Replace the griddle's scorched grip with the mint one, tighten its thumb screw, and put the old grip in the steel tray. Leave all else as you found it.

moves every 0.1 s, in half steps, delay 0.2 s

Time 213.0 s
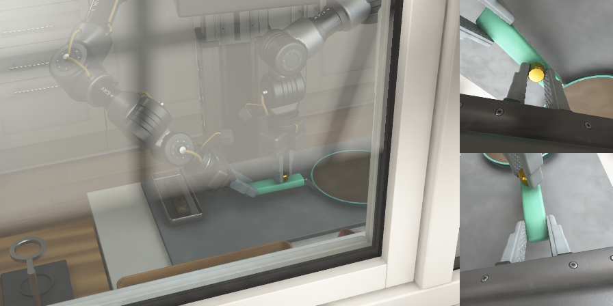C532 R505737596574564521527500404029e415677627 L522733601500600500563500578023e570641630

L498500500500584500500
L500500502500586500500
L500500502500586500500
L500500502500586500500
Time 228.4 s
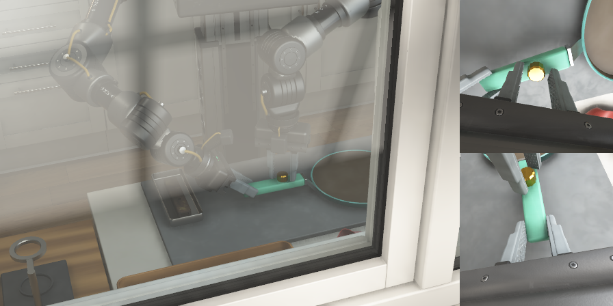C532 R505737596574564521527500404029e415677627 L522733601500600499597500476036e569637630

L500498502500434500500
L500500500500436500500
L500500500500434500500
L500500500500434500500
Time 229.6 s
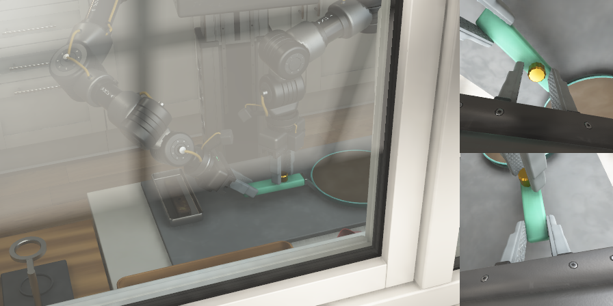C532 R505737596574564521527500404029e415677627 L522733601500600500562500578036e570646631

hold
hold
L500500500500500500497
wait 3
L500498502500500500497
hold
L500498500500500500497
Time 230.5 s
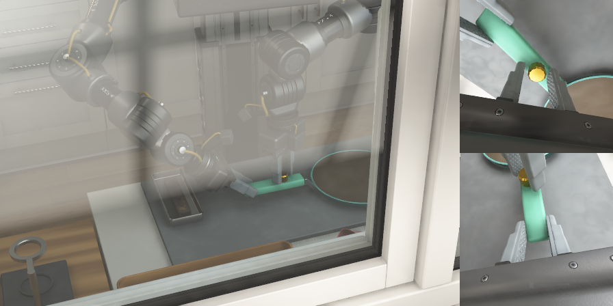C532 R505737596574564521527500404029e415677627 L522733601500600500563500578033e570646631

hold
L500500500500500500497
hold
L500500500500500500497
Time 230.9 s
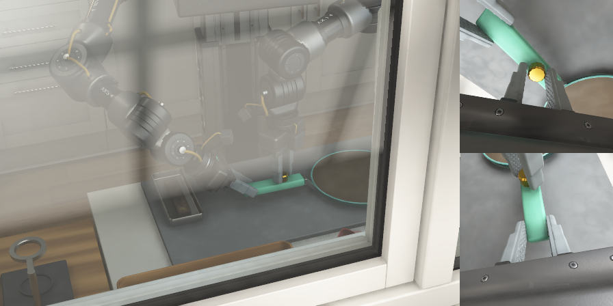C532 R505737596574564521527500404029e415677627 L522733601500600500563500578027e570646631

hold
L500500500500500500497
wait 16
L500500500500512500500
L500500500500544500500
L500500500500572500500
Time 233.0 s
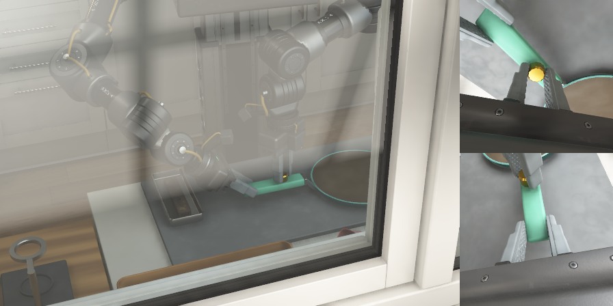C532 R505737596574564521527500404029e415677627 L522733601500600500563500578023e570646631

L500500500498584500500
L500500500498584500500
L500500500500584500500
L500500500500586500500
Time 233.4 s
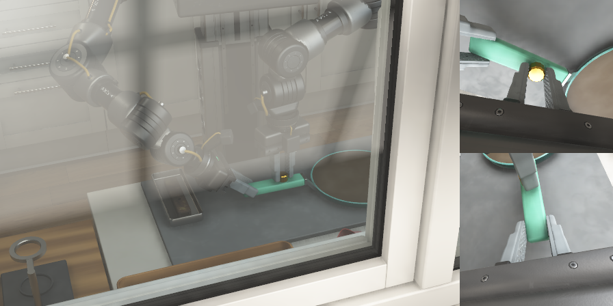C532 R505737596574564521527500404029e415677627 L522733601500600499592500539023e570644630

L500500500500586500500
L500500500500586500500
L500500502500584500500
L500500502500586500500
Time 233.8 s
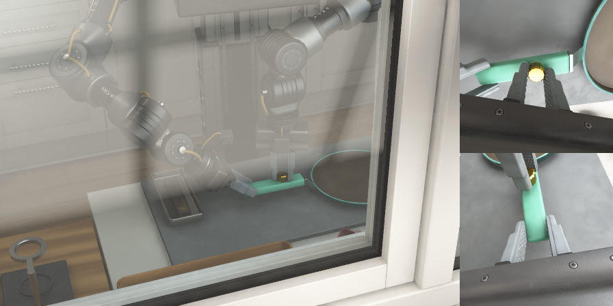C532 R505737596574564521527500404029e415677627 L522733601500600500598500481023e570640630

L500500502500584500500
L500500500500584500500
L500500500500584500500
L500500500500586500500
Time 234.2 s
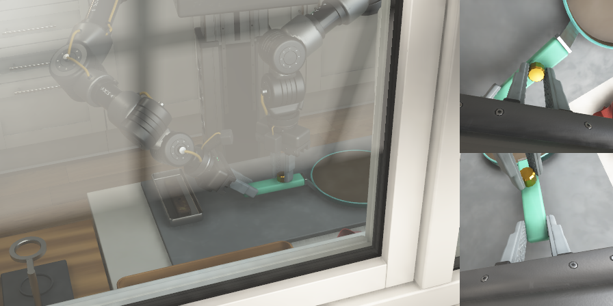C532 R505737596574564521527500404029e415677627 L522733601499600500570500429023e569636629

L500500500500586500500
L500500500500586500500
L500500500500584500500
L500500500500586500500
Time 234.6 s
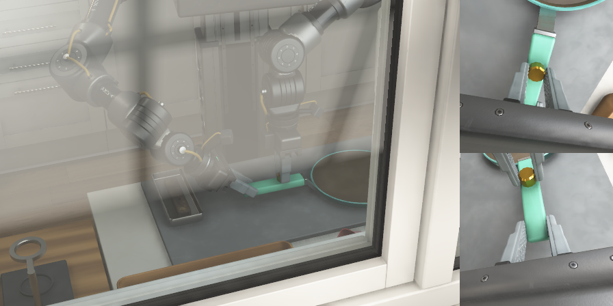C532 R505737596574564521527500404029e415677627 L522733601499600500518500402023e566631629

L500500500500584500500
L500500500500586500500
L500500500500572500500
L500500500500542500500
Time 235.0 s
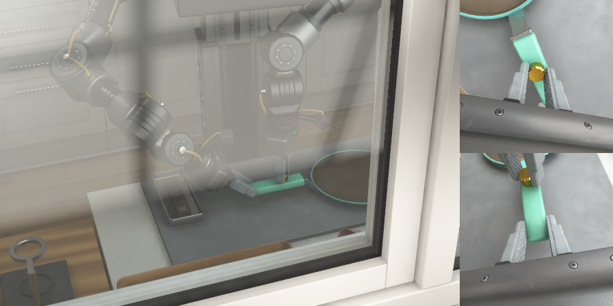C532 R505737596574564521527500404029e415677627 L522733601499600501460500409023e564627630

hold
hold
L500500500500500500513
hold
